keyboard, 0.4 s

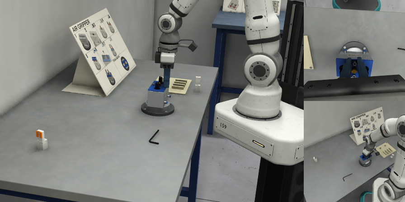R 75 573 1595, -1 100 0, -9 0 -100, 15. Base. Camera 681, 1 37 93, 100 -4 0

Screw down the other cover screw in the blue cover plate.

> a2 w4 q47 x7
